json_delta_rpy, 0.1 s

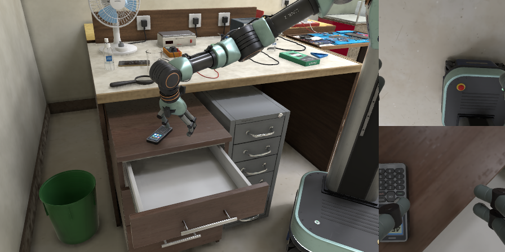R 342 -645 165, -37 -1 -93, -2 100 0, 71, tips 0 -45 145, 12 43 146, -12 44 146. L 432 237 172, 0 0 -100, 0 -100 0, 126, tips 0 75 145, 12 -74 147, -12 -74 147. Camera 1111 -244 660, -79 -37 -49, -43 90 2

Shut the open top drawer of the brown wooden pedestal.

{"right": {"position": {"x": 13.8, "y": 17.0, "z": -1.9}, "rotation": {"roll": 0.3, "pitch": -1.0, "yaw": 3.0}}}
